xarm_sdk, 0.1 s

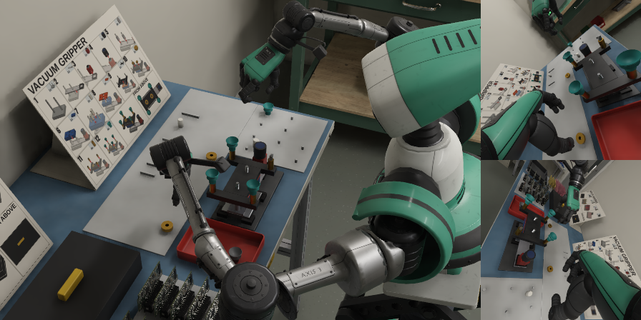R 478 -186 174, 14 -9 -99, 49 87 -1, 30, tips 16 15 110, 16 76 109, 6 43 75, -10 40 66, -21 39 59. L 546 123 121, 13 3 -99, -28 96 0, 58, tips 15 -11 125, 24 -84 126, 6 -84 126, -10 -40 66, -21 -39 59. Base. Camera 28 1088 1169, 27 -70 -66, -93 -37 0
right.set_servo_cartesian([477.6, -186.3, 173.7, -179.7, 9.7, 150.6])
right.set_gripper_position(264)
right.move_thumb(16.1, 14.7, 110.0)
right.move_index(16.1, 75.6, 108.5)
right.move_middle(6.2, 43.3, 74.6)
right.move_ring(-9.6, 40.4, 65.9)
right.move_little(-21.4, 38.9, 59.2)
left.set_servo_cartesian([546.1, 123.1, 120.6, -179.8, 7.5, -163.5])
left.set_gripper_position(511)
left.move_thumb(14.9, -10.8, 124.7)
left.move_index(23.7, -83.6, 125.8)
left.move_middle(5.9, -83.7, 125.7)
left.move_ring(-9.9, -39.9, 66.2)
left.move_little(-21.3, -38.7, 59.3)
base.move(0.0, 0.0, 0.0)

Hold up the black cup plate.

right.set_servo_cartesian([477.8, -186.3, 173.6, -179.7, 9.8, 150.6])
right.set_gripper_position(141)
right.move_thumb(16.7, 25.3, 106.2)
right.move_index(16.8, 67.9, 107.3)
right.move_middle(6.0, 43.5, 75.0)
right.move_ring(-9.6, 40.5, 65.5)
right.move_little(-21.2, 38.8, 59.2)
left.set_servo_cartesian([526.9, 102.6, 157.5, -179.8, 6.0, -149.9])
left.set_gripper_position(667)
left.move_thumb(15.1, -1.8, 124.6)
left.move_index(23.7, -92.0, 125.8)
left.move_middle(5.9, -92.2, 125.6)
left.move_little(-21.0, -38.8, 59.4)
base.move(0.0, 0.1, 0.0)
